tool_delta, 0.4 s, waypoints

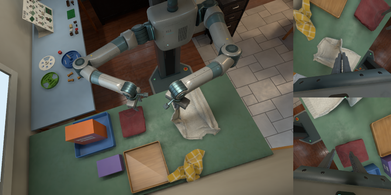R -222 1033 375, 0 100 0, -28 0 -96, 60. L 35 964 324, 0 100 1, -79 -1 61, 5. Base. Camera 1244, -15 91 38, 99 16 0

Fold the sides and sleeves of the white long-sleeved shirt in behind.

R500500500 L526455488501501479502 B500500500
